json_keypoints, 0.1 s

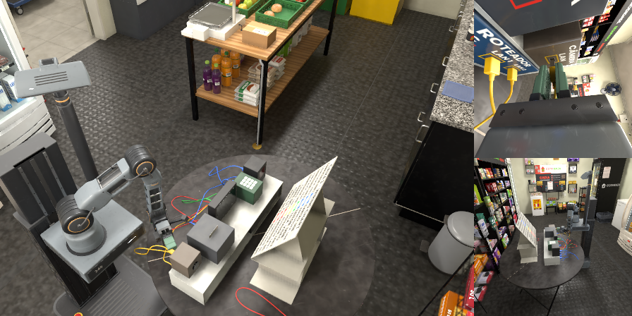R 340 196 143, 91 -42 -2, 0 -3 100, 12. Base. Camera 1055 -322 1535, -42 56 -72, 79 61 1
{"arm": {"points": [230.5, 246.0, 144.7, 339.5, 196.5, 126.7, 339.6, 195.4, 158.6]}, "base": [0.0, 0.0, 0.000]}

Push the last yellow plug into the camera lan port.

{"arm": {"points": [230.3, 246.2, 144.9, 339.3, 196.5, 132.9, 339.3, 195.8, 152.9]}, "base": [-0.1, 0.0, 0.000]}
